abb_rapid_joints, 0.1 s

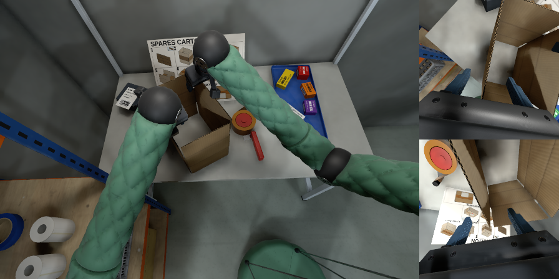R joints 33 2 -24 99 5 -106 25, 854 -43 311, 41 -1 -91, 1 100 0, 80. L joints 42 32 -47 113 38 -101 -128, 761 131 304, 35 -1 -94, -1 -100 0, 80. Torso joints 915. Base. Camera 414 157 845, 40 -19 -90, -52 -85 -6
T_ROB_R: MoveAbsJ [33.0,1.9,-23.7,99.0,5.1,-106.1,25.3], vmax, fine, tool0;
T_ROB_R: g_MoveTo 79.5;
T_ROB_L: MoveAbsJ [41.8,32.5,-47.2,113.0,38.1,-100.8,-127.8], vmax, fine, tool0;
T_ROB_L: g_MoveTo 79.8;
Set_torso [914.8];
Set_base [0.0,0.0,0.0];

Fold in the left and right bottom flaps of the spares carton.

T_ROB_R: MoveAbsJ [30.9,2.0,-24.7,103.6,3.5,-107.5,26.6], vmax, fine, tool0;
T_ROB_L: MoveAbsJ [45.2,29.6,-47.2,107.3,41.9,-103.3,-129.9], vmax, fine, tool0;
Set_base [-0.1,0.0,0.0];
